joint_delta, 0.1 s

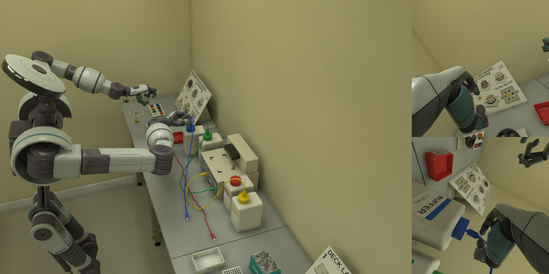R joints 86 1 -100 84 -17 -59 18, 782 317 241, 98 -17 -12, 18 98 6, 3, tips 24 41 133, 27 74 135, 9 54 93. L joints 52 100 -66 116 -9 -32 107, 601 630 244, 53 15 -83, -81 -21 -55, 16, tips 24 -33 133, 26 -84 135, 9 -54 93. Torso joints 549. Base. Camera 250 -1488 1394, 27 78 -56, 95 -33 0

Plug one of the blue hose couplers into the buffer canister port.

R499500500499498500501497t500503500i500495500m500500500 L500500500500500500500501t500500501i500500499m500500500 B500500500
